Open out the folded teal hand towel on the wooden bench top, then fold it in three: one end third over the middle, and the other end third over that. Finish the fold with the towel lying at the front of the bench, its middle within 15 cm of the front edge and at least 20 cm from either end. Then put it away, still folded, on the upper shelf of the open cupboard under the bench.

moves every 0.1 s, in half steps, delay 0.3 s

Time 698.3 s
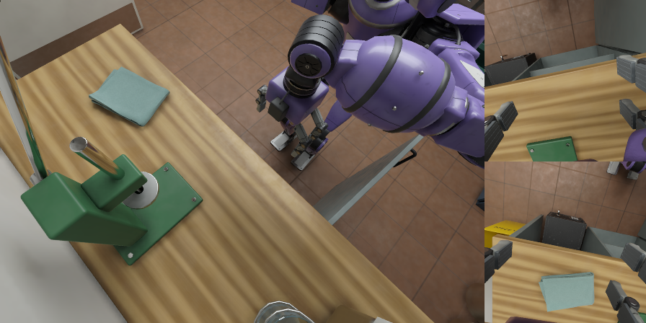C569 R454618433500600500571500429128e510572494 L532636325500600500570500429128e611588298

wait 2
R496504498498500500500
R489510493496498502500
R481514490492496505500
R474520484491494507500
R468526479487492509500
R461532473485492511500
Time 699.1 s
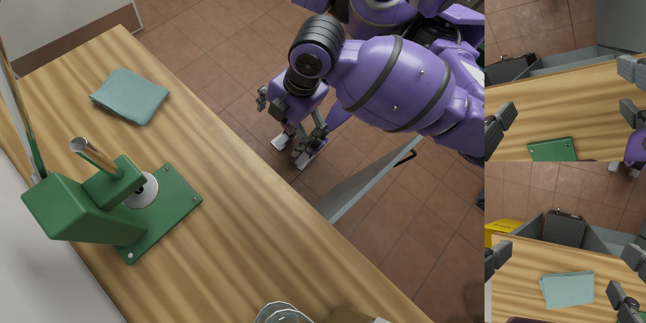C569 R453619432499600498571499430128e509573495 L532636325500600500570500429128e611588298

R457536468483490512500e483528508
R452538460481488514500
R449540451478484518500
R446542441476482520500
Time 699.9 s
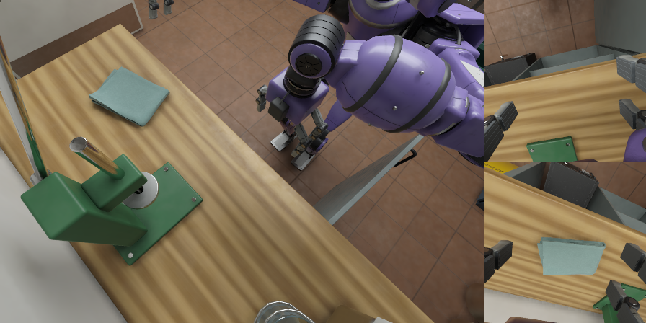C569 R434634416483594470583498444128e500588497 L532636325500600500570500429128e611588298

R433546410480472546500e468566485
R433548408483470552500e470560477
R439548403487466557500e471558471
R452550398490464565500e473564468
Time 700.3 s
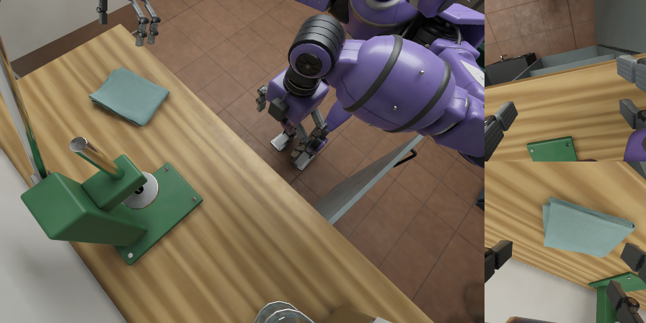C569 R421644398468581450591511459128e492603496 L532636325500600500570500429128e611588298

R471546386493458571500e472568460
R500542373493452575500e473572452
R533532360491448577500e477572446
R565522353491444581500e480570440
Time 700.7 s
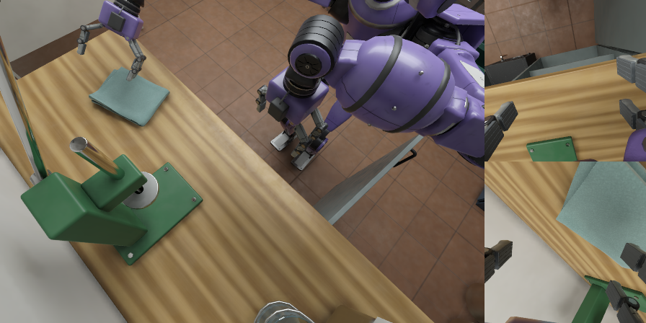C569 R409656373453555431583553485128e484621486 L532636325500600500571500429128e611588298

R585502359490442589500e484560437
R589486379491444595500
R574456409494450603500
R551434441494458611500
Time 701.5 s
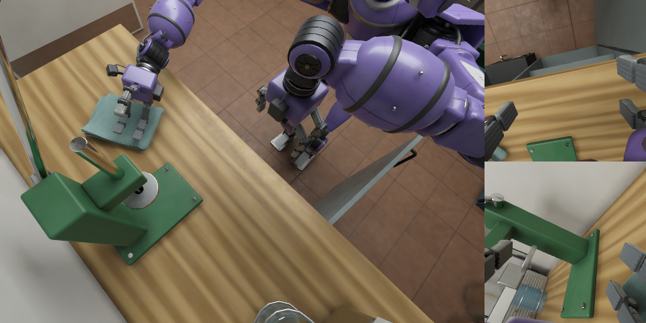C569 R432650328483500401466594506128e478638466 L532636325500600500571500429128e611588298

R532492499508470610500
R527508506512468605500
R519526512516466603500e496486478
R508538519519466599500e496486478
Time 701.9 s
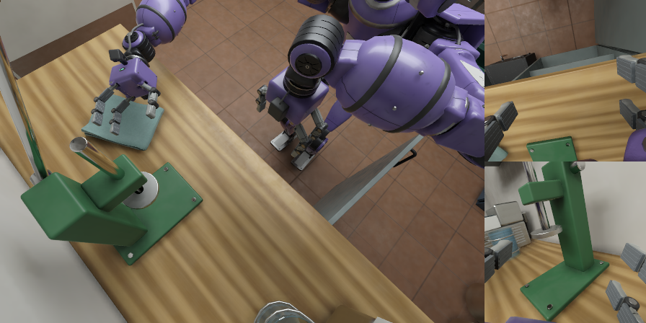C569 R439641326508499400406532492128e476635461 L532636325500600500570500429128e611588298

R496550526522464590500e498480478
R487552535524464584500e496478476
R484554540527462578500e498482478
R480552542531460571500e500482474
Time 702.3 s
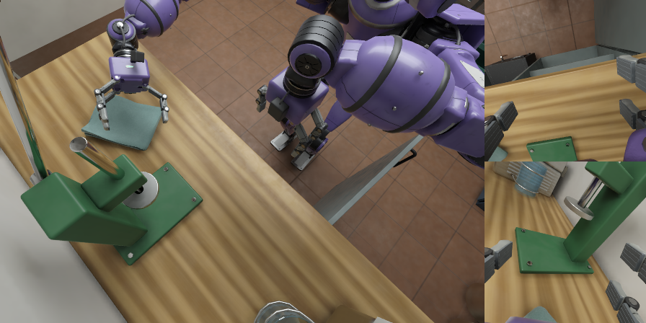C569 R442647329525524406414460467128e476631457 L532636325500600500571500429128e611588298

R478548544534460563500e499476470
R476540546537462555500e499474466
R475532551539462549500e501474466
R473522551538464543500e500478462
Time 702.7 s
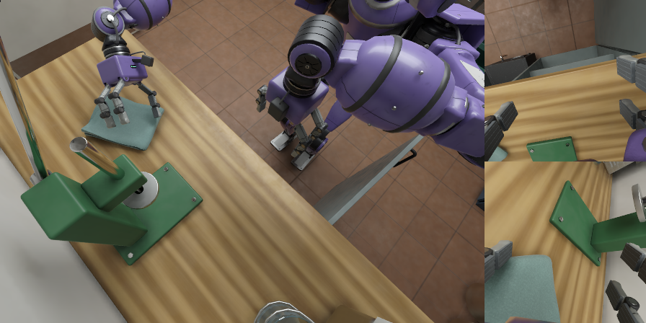C569 R438659338528557423462433437128e475627452 L532636325500600500571500429128e611588298

R473512553538468537500e501478466
R471504553537472533500e501478468
R471498553537474527500e505478471
R472490549534478523500e506478473
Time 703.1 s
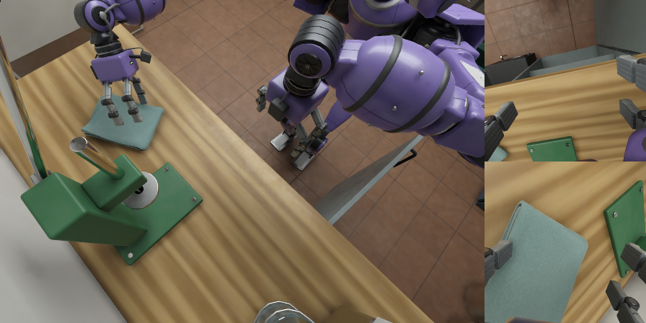C569 R432665350521584449506447415128e475622445 L532636325500600500570500429128e611588298

R476484546532482519500e504480474
R480482542528486516500e502480478
R481484536525488512500e506484479
R483482532521492510500e502488480
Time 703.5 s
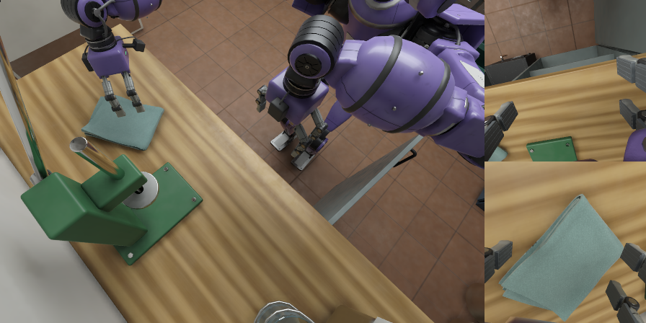C569 R426664361510597476530474408128e476618439 L532636325500600500571500429128e611588298

R488482525517494508500
R492488521515494507500
R495490513510496503500
R499496506506498501500
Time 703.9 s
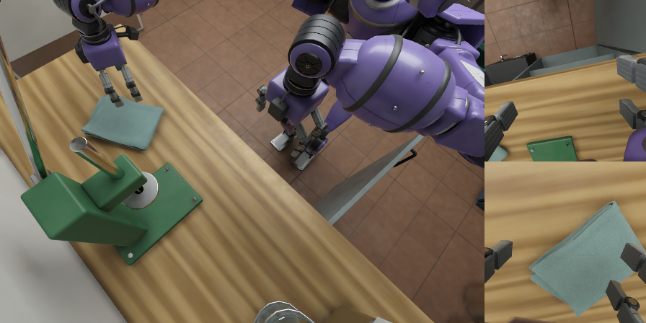C569 R422660370502600495540495409128e476614434 L532636325500600500570500429128e611588298

R498498502
hold
hold
hold
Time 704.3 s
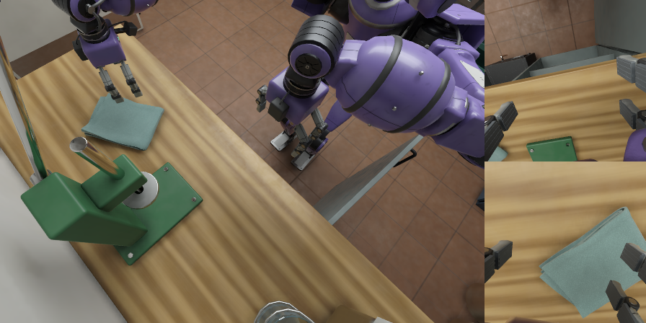C569 R421658372500600500542500409128e477613433 L532636325500600500570500429128e611588298

R501502488500500500460
R502504474500500500460
R504506453500500500460
R506510437
R505514429500500502460
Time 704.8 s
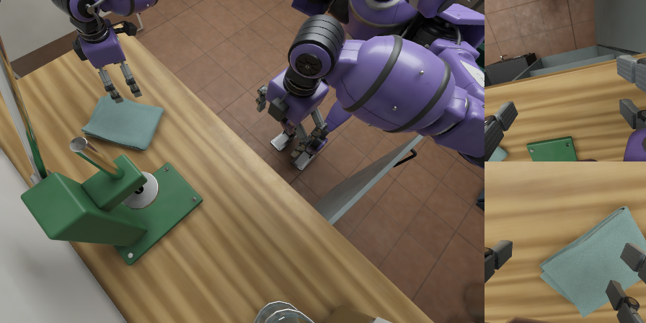C569 R421658370500600500542500409128e477613430 L532636325500600500571500429128e611588298

R504516431500500502470
R503522445
R502526458
R500526476
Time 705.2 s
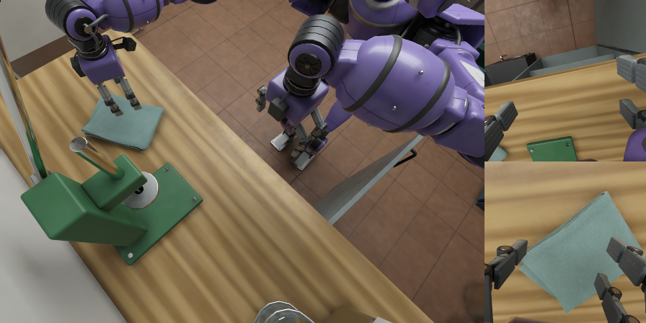C569 R422660359500600500542500409090e481613418 L532636325500600500570500429128e611588298

R499518486
R498510496
hold
R500500500
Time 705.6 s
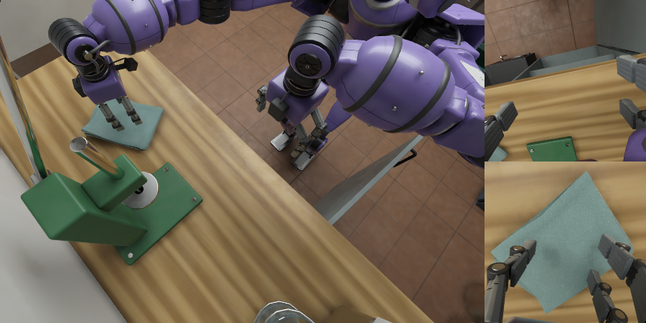C569 R423666349500600500542500409080e488614402 L532636325500600500571500429128e611588298

hold
hold
R500504500
R500508500
R498510500
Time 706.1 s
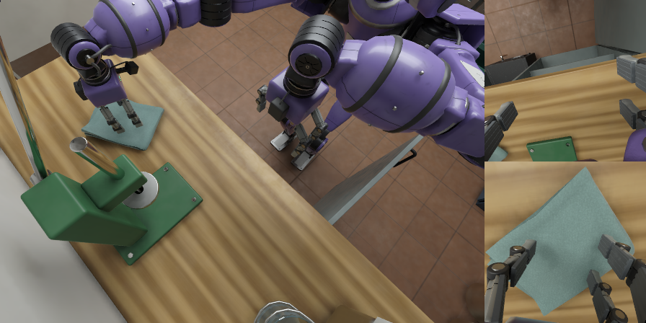C569 R423667349500600500542500409080e487615402 L532636325500600500571500429128e611588298

R498510500
R500512500
R500512500
R500510500
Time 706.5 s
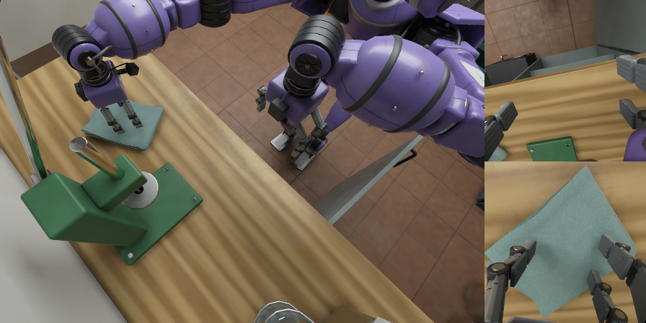C569 R422668349500600500542500409080e487615402 L532636325500600500570500429128e611588298

R500508500
R500508500
R500510500
R500510500
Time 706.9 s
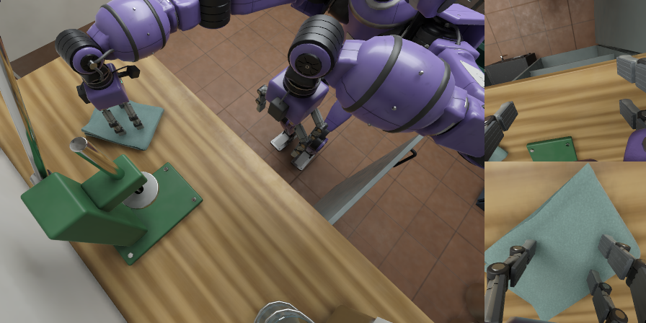C569 R422671349500600500542500409080e487617403 L532636325500600500570500429128e611588298

R500510500
R500506500500502500500
hold
hold
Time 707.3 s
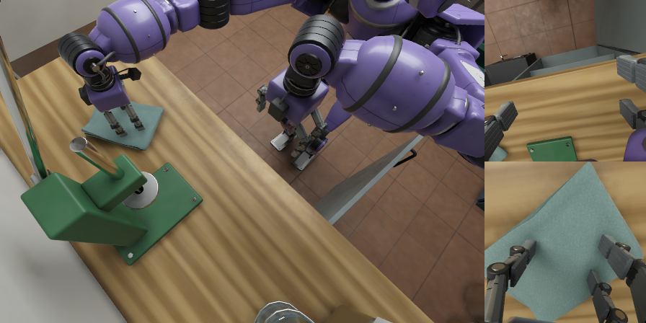C569 R422673349500600500542500409080e486618404 L532636325500600500570500429128e611588298

hold
R502504502 L502500498500496500460
R508504503500504500500 L504500496500492502460
R521504506500512500500 L507500491502484502460
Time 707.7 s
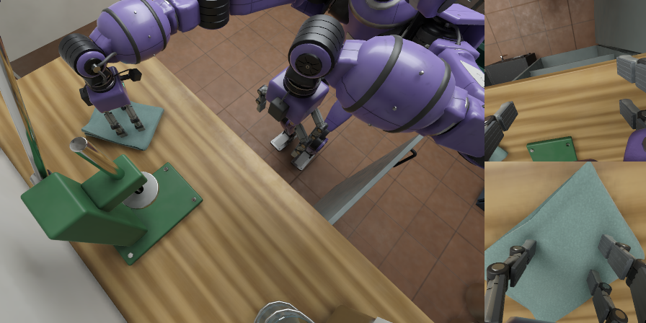C569 R422673349500600500541500409080e486618404 L532636325500600500570500429128e611588298

R535504509500518500500 L515500487502472504500
R550504515500526498500 L520500480503458506460
R562502518500534498500 L526500474505450508460
R568504518500536498500 L527500471505446508460e554498493
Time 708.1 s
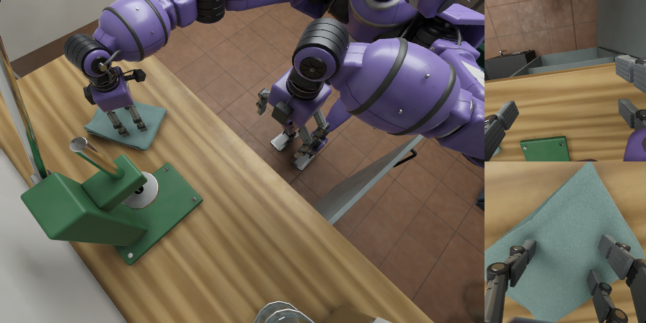C569 R427673350499600500534500406080e481620414 L534636323498600501579502439113e615588297

R572504513500534498500 L529500471505444508466e556496495
R573502503500532496500 L529502469507444507500e558502495
R575502491502528496500 L527504467509446509500e558508495
R578504477502524498500 L529506467511446509500e560508496
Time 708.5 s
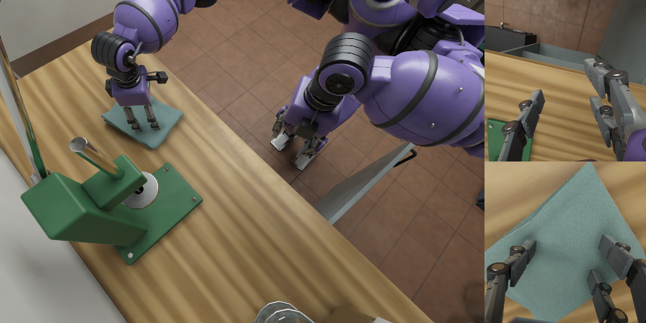C569 R440673354499600499509500400080e477621430 L540636317492600502597509475043e626588296

R579504467500520498500 L529506467511446509500
R581504462500518498500 L529506467511446511500
R578504457500516498500 L527506469513448511500
R576502451500512498500 L525506470515450509500
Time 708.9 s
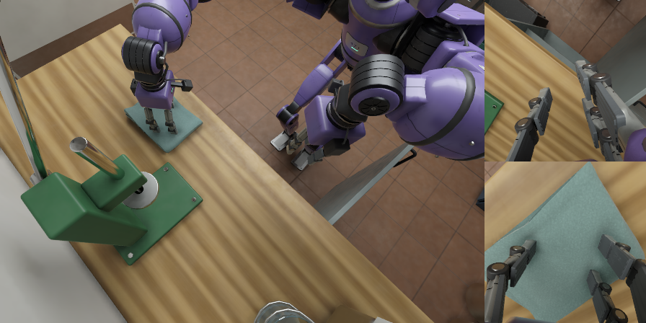C569 R455673351499600500492500400080e476621432 L546637311484599504598515512040e636590295

R571502445502510498500 L523508472517452508500
R569504441502506498500 L520508476519452510500
R566502438500504498500 L518508476519454510500
R564502436 L518508476521456508500
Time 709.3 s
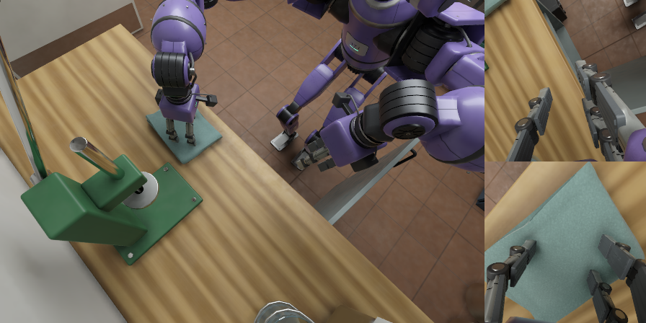C569 R471673342499600500481499402080e477622427 L551638304475597506584519551040e648592295

R564502436500504500500 L518508478521456508500
R564504436500504500500 L520510476521454510500
R566504436500504500500 L520510476519454510500
R564502436498504500500 L520510476521456508500
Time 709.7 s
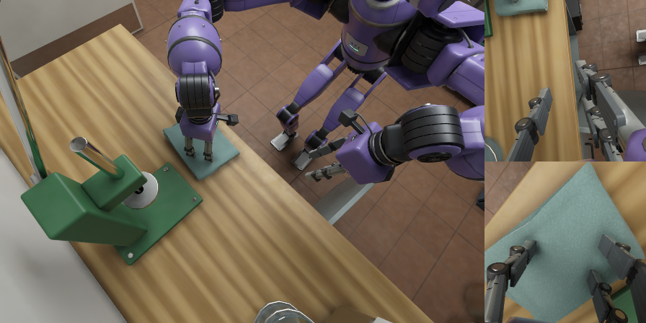C569 R485673329500600500478500402080e481623414 L556640299465593510560514579040e659595297

R562502436498508500500 L518510476521456510500
R557502438500516500500 L518512476525456510500
R553502443500524500500 L520514476527456512500
R547504447498536500500 L520518474531456513500
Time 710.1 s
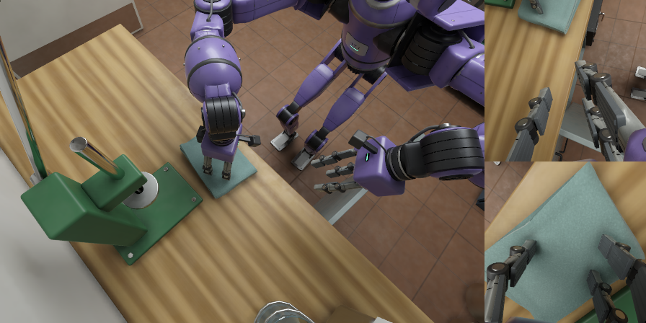C569 R498673315500600500474500403080e488623400 L560642294455589511528503596040e669597300

R544502452498544500500 L520520474533458513500
R540502452498548498500 L520522474535458513500
R538502452500550500500 L520524474536458515500
R536502456500552500500 L518522476538460515500
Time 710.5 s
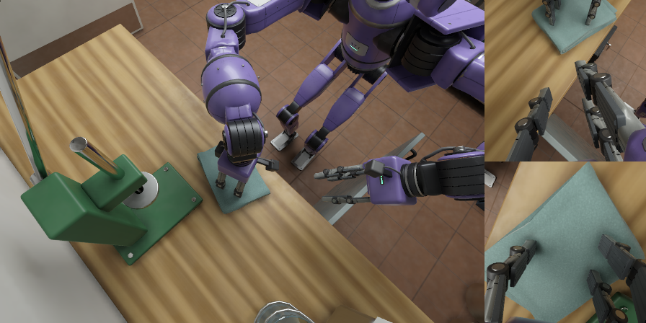C569 R509673304500600500454500411080e497622388 L564646289444582512496482598040e678599304

R533504461498554500500 L516522478539462512500
R521504464498556500500 L512522481539464510500e519508512
R515502468500556500500 L508522483541466510500e515512509
R511502471500558500500 L505520486543468510500
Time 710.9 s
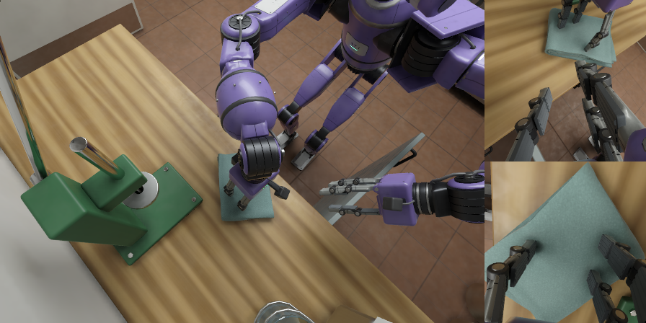C569 R517673295500600501424501435080e506622378 L568650284431571515470454584040e686600309

R508502473498558500500 L507524487545468508500
R506502475498558500500 L505522489545470508500
R506502477500558500500 L505520489543470508500
R506504477500552500500 L505520489537472509500
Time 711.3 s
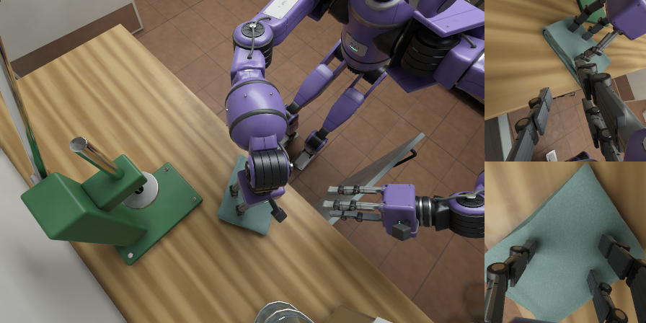C569 R520673288500600500404500473080e514621372 L570655280422561517456429555040e689602311

R504504480500544502500 L503518492533476507500
R503502486500532502500 L501512494525484506500
R503502490498522500500 L502508496514490503500
L502504498506496501500
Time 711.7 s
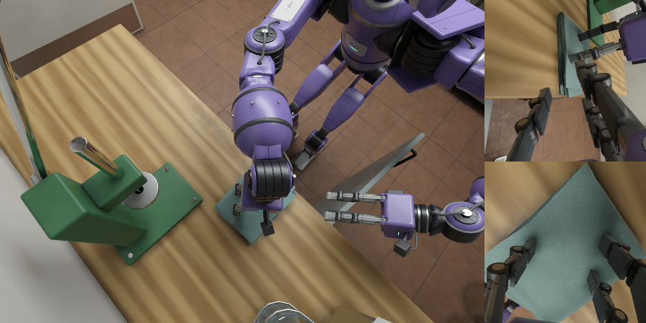C569 R521673284501600500401500512080e521620368 L571660278415550516453414520040e690602312

R500502498500504500500
hold
hold
R500496500500500500490
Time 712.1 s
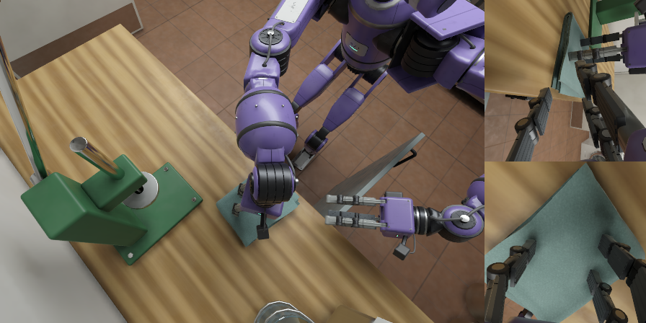C569 R521673282500600500403500526080e524620366 L571661277413547516454412508040e690602312

R500486502498498500490
R501470506498498500490 L498500500
R497456512496498500500 L496502500
R494450525488496501472 L490504501500502500500
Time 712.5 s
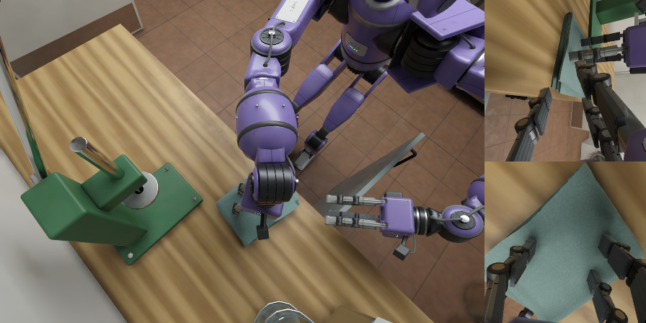C569 R521672282500600500403500526080e524619366 L571661277413547516454412508040e690602312

R492452541480492500500 L486508499500506500500
R487460555472490499500 L480510500500508498500
R486466564468490499500 L476512500500508498500
R487470572464488499500 L474512498500508500500
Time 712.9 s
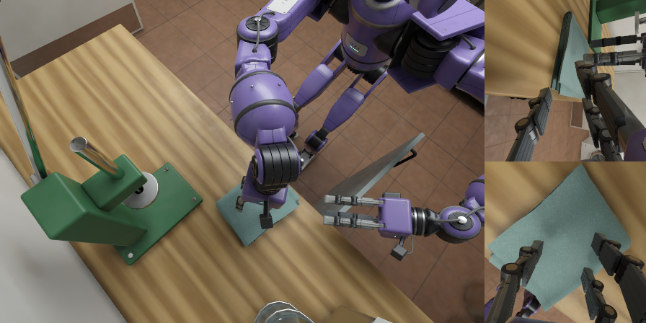C569 R521663286499600493403500523054e516616371 L570662277413547517454412509040e689603311

R485470580460486500500e410532629 L474514496500508500500
R484474586456486500500 L472516499500508500500
R482480586454486500500 L472516501500506500500
R484490588456484500500 L476514500
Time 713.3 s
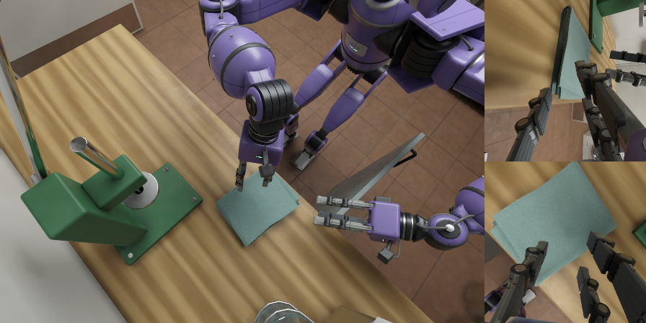C569 R518656301499594467401504514050e492619394 L565664277415547523454412512040e684603307

R486496586456482500500 L478512500498502500500
R484500586454482500500 L480512500
R484502586454484500500 L480512500
R486504582456484500500 L480510502
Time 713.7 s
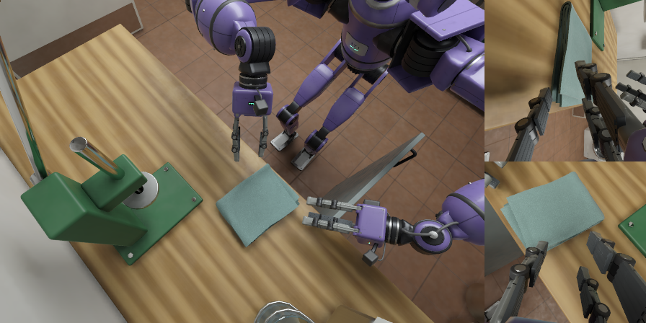C569 R514652320503578437400505501050e477627427 L559667277416547526455412514040e677604302

R489504571462486502500e528476650 L484508501
R489502557470490501500 L488506499
R494500539478492500500 L492506499
R496502522488494501500 L494504499
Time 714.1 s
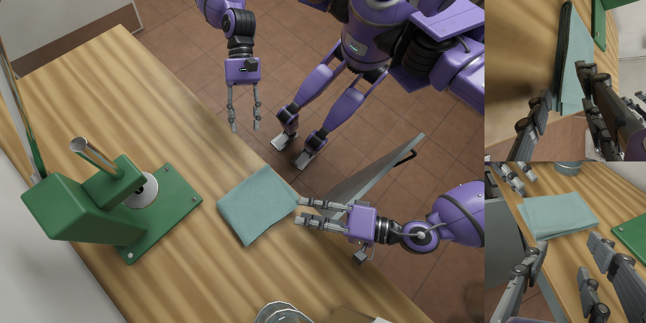C569 R511652339512550414401502487050e479630472 L554670277416547526455412514040e672605299

R497502508496498500500
hold
hold
hold
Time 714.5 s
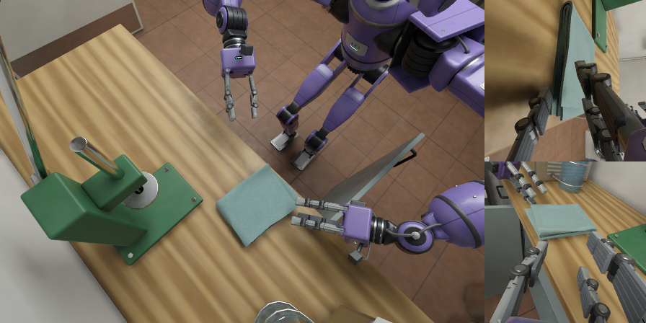C569 R510652345515541410401499483050e482625483 L553671277416547526455412514040e671606299

L496500502
L490502505
L484502505502500500500
L480500506
L480498506e486494495
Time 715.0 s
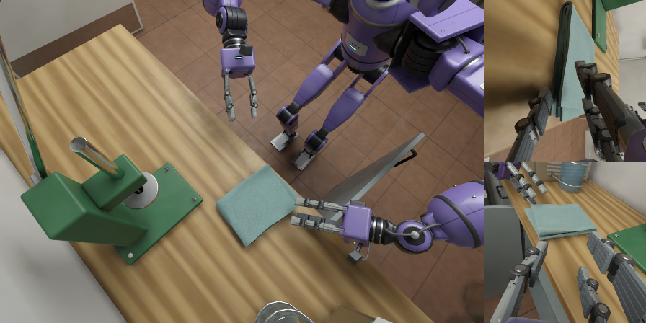C569 R510652345516541410401500483050e482625483 L552671277416547526455412514040e671606299

L482496506
L488488505500500502500
L494484503500500504500
L498484500501500506500
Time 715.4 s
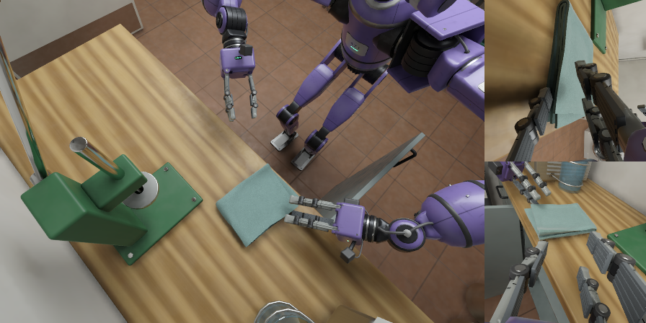C569 R510653345516541410401500483050e482625483 L548671279416547526455412514040e668605297

L498488500503500506500
R500500500
hold
L500500500
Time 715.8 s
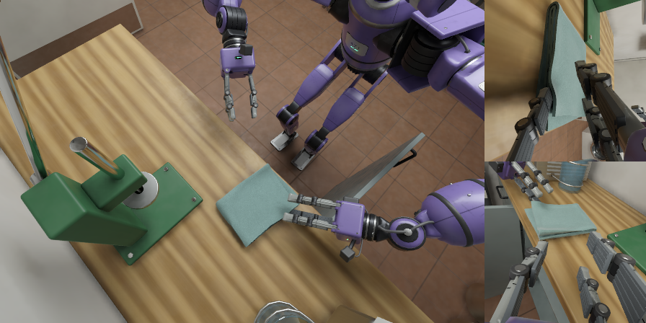C569 R510652345516541410401500483050e482625483 L547668279414544527457410513040e668605298

hold
L500498500500500500516
L496498502
L492496503
L484494505498500498500
L478492506
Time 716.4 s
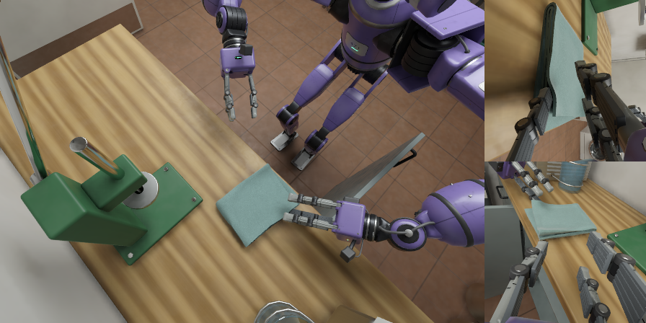C569 R510652345516541410401500483050e482625483 L546667279414544527458410512040e668605298

L477492508497500494500
L474494506497500488500
L475496508495500484500
L475498508494500480500
